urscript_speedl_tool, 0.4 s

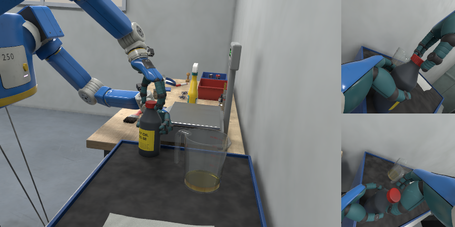R -44 254 910, 0 100 -1, 65 0 -76, 63, tips 15 7 125, 21 86 126, 4 86 125. L -44 338 915, -33 20 -92, -94 0 34, 64, tips 15 -7 125, 21 -86 126, 4 -87 125. Camera 433, 2 30 95, 100 -6 0

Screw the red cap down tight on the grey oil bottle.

speedl(in_tool([-0.003, -0.002, 0.003, 0.01, 0.01, -1.82]), a=5) # right
rq_move(107) # right
set_thumb([0.000, 0.009, 0.000]) # right
set_index([-0.001, -0.011, 0.001]) # right
set_middle([0.000, -0.013, 0.000]) # right
speedl(in_tool([0.000, 0.000, 0.001, 0.00, 0.00, 0.00]), a=5) # left
rq_move(124) # left
set_thumb([0.000, 0.000, 0.000]) # left
set_index([0.000, 0.000, 0.000]) # left
set_middle([0.000, 0.000, 0.000]) # left
